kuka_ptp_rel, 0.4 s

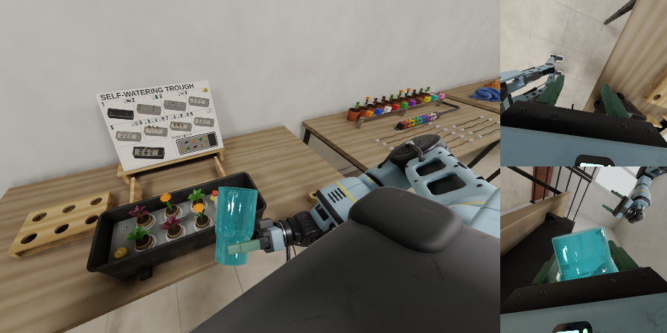R joints 87 63 -126 122 -125 -39 45, 336 -116 964, 31 95 4, -61 17 77, 85. L joints 115 79 -91 133 -83 95 -37, 326 342 1063, 0 0 -100, 100 -2 0, 69. Torso joints 484. Base. Head -32 41. Camera 128 -44 1415, 64 -39 -66, -52 -85 0

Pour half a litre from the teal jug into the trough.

R: GRIP(75.0)
